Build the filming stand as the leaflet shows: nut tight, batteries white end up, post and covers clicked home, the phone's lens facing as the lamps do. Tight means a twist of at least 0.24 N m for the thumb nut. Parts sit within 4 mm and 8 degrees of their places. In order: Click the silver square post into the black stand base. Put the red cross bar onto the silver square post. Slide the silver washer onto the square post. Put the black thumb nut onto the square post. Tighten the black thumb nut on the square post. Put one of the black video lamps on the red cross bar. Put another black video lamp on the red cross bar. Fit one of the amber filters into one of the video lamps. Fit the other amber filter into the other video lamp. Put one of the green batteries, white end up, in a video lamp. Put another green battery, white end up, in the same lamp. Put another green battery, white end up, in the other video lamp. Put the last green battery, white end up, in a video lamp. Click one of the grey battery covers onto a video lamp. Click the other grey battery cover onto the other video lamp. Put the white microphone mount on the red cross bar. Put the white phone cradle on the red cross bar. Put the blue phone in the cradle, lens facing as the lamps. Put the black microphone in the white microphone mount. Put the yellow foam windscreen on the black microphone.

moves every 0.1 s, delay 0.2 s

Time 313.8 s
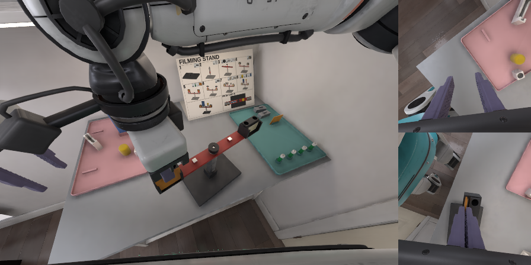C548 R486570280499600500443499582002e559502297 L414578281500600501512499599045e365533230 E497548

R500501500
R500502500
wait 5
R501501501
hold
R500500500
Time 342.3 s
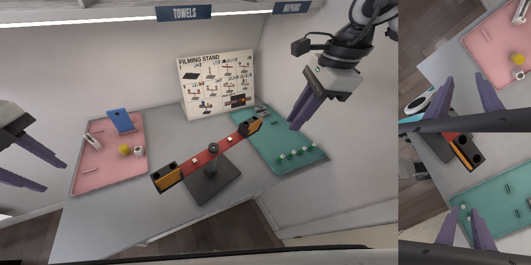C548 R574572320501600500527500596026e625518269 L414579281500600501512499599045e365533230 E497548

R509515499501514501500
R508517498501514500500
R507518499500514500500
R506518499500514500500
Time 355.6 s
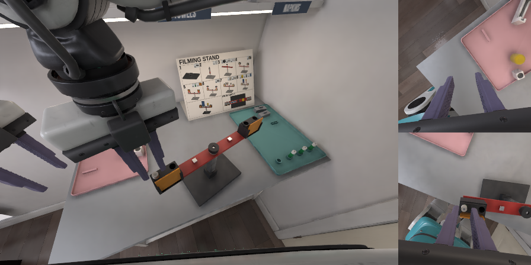C548 R478565280500600500582500557025e553491289 L414579281500600501512499599045e365533230 E497548

R522497508
R528497510
R534497513
R540498514
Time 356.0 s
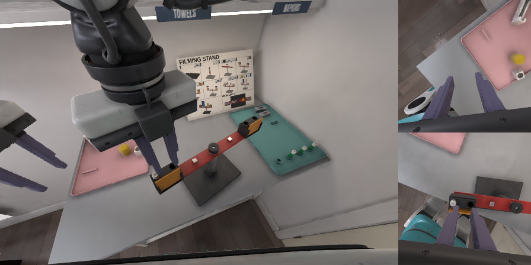C548 R486563283500600500582500557025e560490290 L414579281500600501512499599045e365533230 E497548

R544498514
R545498513
R545499514
R545500515e542509489
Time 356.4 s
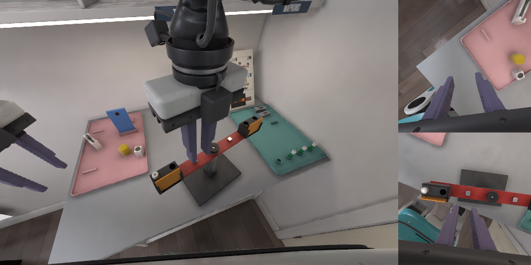C548 R504562289500600500582500557025e578493290 L414579281500600501512499599045e365533230 E497548

R542501515
R538501515
R537503515
R539505514
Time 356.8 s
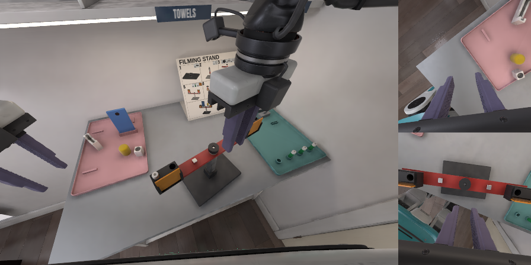C548 R523563295499600500582500557025e597498285 L414579281500600501512499599045e365533230 E497548

R541505513
R542505514e529513481
R541505514
R540506514
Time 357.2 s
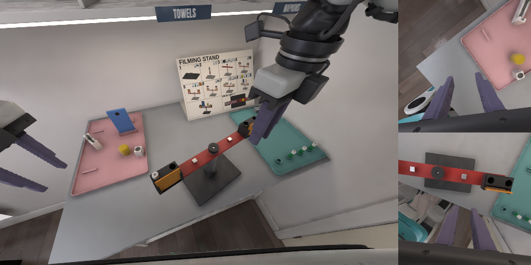C548 R541564301500600500582500557025e611505279 L414579281500600501512499599045e365533230 E497548

R539508514
R538510513
R535510512
R531510512
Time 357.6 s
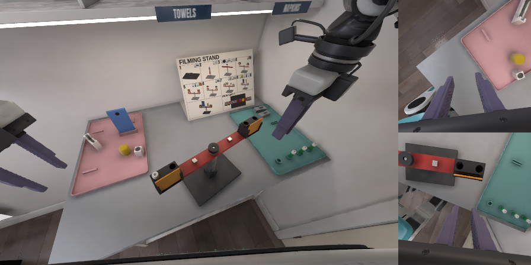C548 R559568308500600500582500557025e622512271 L414579281500600501512499599045e365533230 E497548

R529511511
R529512511
R530516512
R531521513e508509488
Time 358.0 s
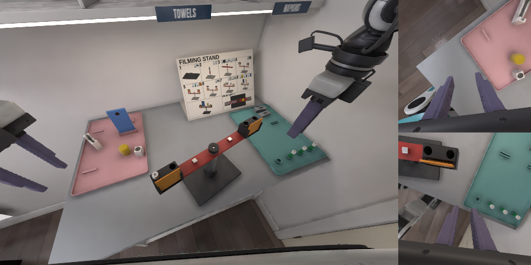C548 R573572313500600500582500557025e628518265 L414579281500600501512499599045e365533230 E497548

R529525512
R526526511
R523528509
R520529507
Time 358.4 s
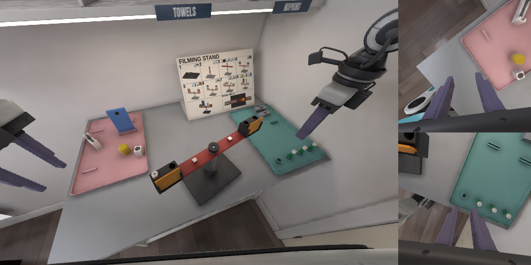C548 R586581318500600500582500557025e631522260 L414578281500600501512499599045e365533230 E497548

R517527506
R514525505
R510523503
R506522501
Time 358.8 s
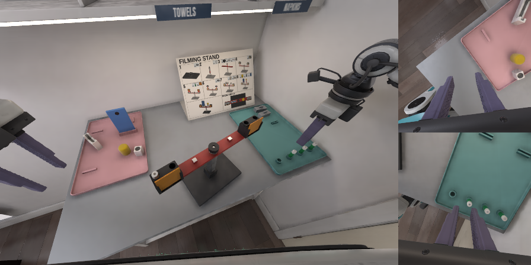C548 R594594321500600500582500557025e633527258 L414578281500600501512499599045e365533230 E497548

R503523500
R502522500
R501513500
R500504500
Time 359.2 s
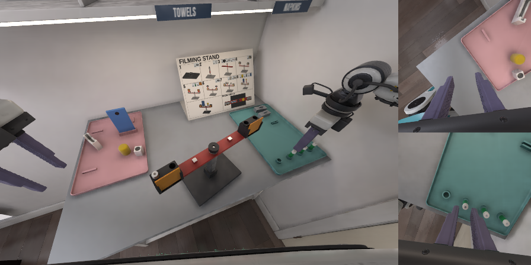C548 R597604322500600500582500557025e634530258 L414578281500600501512499599045e365533230 E497548

hold
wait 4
R500502501
R500505502
R500507502500499500500
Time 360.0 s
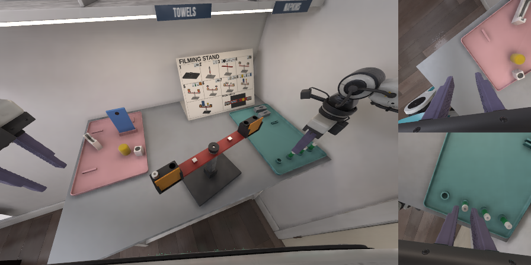C548 R597606322500600500582500557025e634531258 L414578281500600501512499599045e365533230 E497548

R500507501
R500507501e500498500
R499507501
R499507501
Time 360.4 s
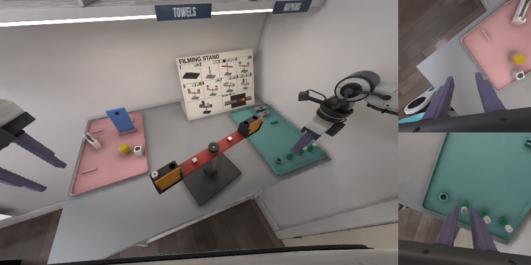C548 R597609322500600500582500558025e634531258 L414578281500600501512499599045e365533230 E497548

R500506500
R500504500
hold
hold
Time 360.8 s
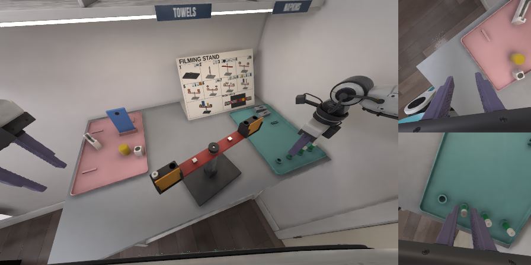C548 R596612323500600500582500558025e633531259 L414578281500600501513499599045e365533230 E497548

hold
R500500500501500500493
hold
R500499500500500500500
R500499500500500500493
